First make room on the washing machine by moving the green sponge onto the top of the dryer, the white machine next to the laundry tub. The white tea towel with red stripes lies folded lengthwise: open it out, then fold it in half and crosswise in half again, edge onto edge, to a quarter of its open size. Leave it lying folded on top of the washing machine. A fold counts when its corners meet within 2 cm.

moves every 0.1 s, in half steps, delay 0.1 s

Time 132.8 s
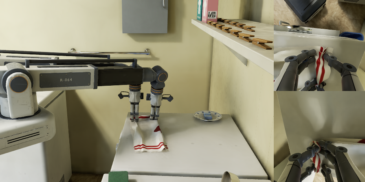C516 R524639599492596525503525403000t500492646i512505647m488504647e507578573 L501640602499600501504499600019t500519645i512484646m488482646e476578598

L500502494500496500500t500496500i500504500m500504500
L500502492t500496500i500504500m500504500
L498502492500498498500t500497501i500504501m500504501
L498502492500496498500t500497501i500504501m500504501
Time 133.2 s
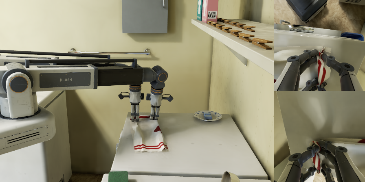C516 R524639599492596525503525403000t500492646i512505647m488504647e507578573 L501640601499600501502499600009t500514645i512489646m488487646e477578597

L498502492t500497501i500504501m500504501
L500502492498498500500t500496500i500505500m500505500
L499504494498498500500t500495500i500505500m500506500
L500504498t500495500i500505500m500506500
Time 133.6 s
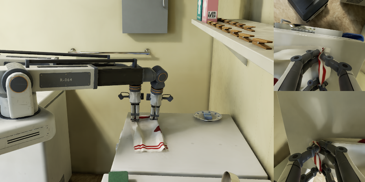C516 R524639599492596525503525403000t500492646i512505647m488504647e507578573 L501640599499600500500500600001t500511645i512494647m488492647e477578596

Lt500499500i500506500m500506500
Lt500498499i500503499m500504499
Lt500494498i500505498m500505498
Lt500490496i500507496m500507496
Lt500489496i500508497
Lm500507497
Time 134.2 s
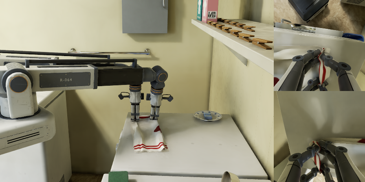C516 R524639599492596525503525403000t500492646i512505647m488504647e507578573 L501640599499600500499500600000t500510646i512496647m488496647e477578596

L498504499i500508497
R498494500 L498502499
R498488499496500499500 L499494496496498499500
R498478499491500496500 L499482496491498496500
R497466497486500495500 L499462494486496495500
R497452495484500496500 L498446492484496494500
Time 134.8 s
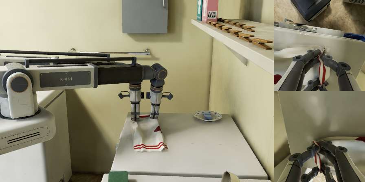C516 R524637599493598521503521402000t500492646i512505647m488504647e506576574 L502638598501600496498504600000t500510646i512496647m488496647e476577597

R499440490486500495500 L499434490486496495500
R501430487491500496500 L500426485491498496500
R500422484 L504420483
R502416483 L503416481498500500500
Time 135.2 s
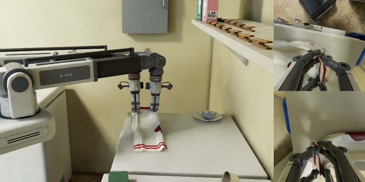C516 R525624596496599513504513401000t500492646i512505647m488504647e505566577 L502624596504599488496512599000t500510646i512496647m488496647e474566600

R502414483 L503414481
R502414485 L504412484
R504412491 L504412493500500498500
R504410499 L504410501
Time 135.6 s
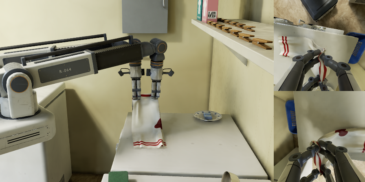C516 R525607593496599513504513401000t500492646i512505647m488504647e505551574 L503607592504599488496513599000t500510646i512496647m488496647e476552597

R504408509 L504408509501500498500
R506406515 L506406515503500495500
R507406519498500499500 L506408517502500493500
R505408521 L505410521502500493500
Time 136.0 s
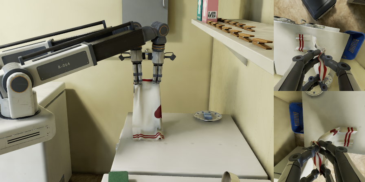C516 R527588595496599513504513401000t500492646i512505647m488504647e507535576 L505588595507599489496512599000t500510646i512496647m488496647e477536598

R503416530499500496500 L505416528504500493500
R501424537500500494500 L503422536504500491500
R499432546500500494500 L501430543505500488500
R500434548502500491500 L500436548507498486500
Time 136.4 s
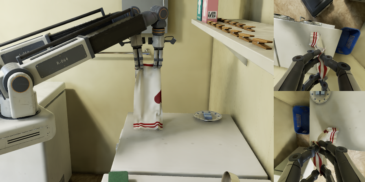C516 R528571602500599512504512401000t500492646i512505647m488504647e508520582 L506571601512599491497509600000t500510646i512496647m488496647e476521602

R499438546503500489500 L499440544509498485500
R497440538505500488500 L497442538507500488500
R495446530505500488500 L497444530506500490500
R495454520505500488500 L497452521506500490500
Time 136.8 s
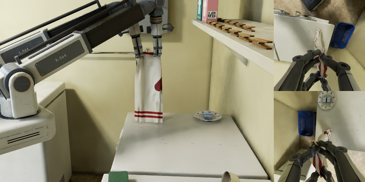C516 R529559611507599514505514401000t500492646i512505647m488504647e505509589 L507559610521598496497505600000t500510646i512496647m488496647e471511607

R495466512506500490500 L497466513504500493500
R496476507504500493500 L496478507503500495500
hold
hold
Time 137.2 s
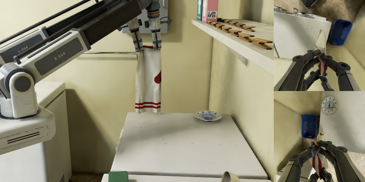C516 R528553614513598517506517402000t500492646i512505647m488504647e502504591 L507553613526597499497502600000t500510646i512496647m488496647e469505609

hold
hold
hold
R497498497 L497496497
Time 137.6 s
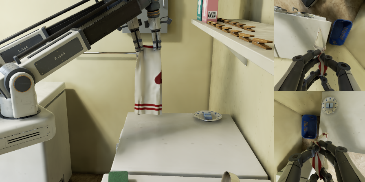C516 R528553614513598517506517402000t500492646i512505647m488504647e501504591 L507553613526597499497502600000t500510646i512496647m488496647e469505609

hold
hold
hold
hold
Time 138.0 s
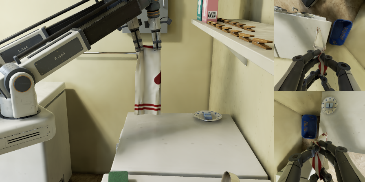C516 R529553613513598517506517402000t500492646i512505647m488504647e502504590 L507553613526597499497502600000t500510646i512496647m488496647e469505609

hold
hold
hold
hold
